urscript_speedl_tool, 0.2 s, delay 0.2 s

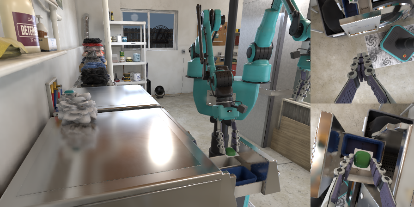R 275 379 697, 9 95 -30, -97 1 -26, 43. L 548 204 763, -25 97 -7, -26 0 97, 0. Camera 1385, 0 28 96, 100 0 0

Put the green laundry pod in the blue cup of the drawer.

speedl(in_tool([-0.004, -0.003, 0.072, 0.00, 0.00, 0.00]), a=5) # right
rq_move(170) # right
speedl(in_tool([0.000, 0.000, 0.000, 0.00, 0.00, 0.00]), a=5) # left
rq_move(255) # left
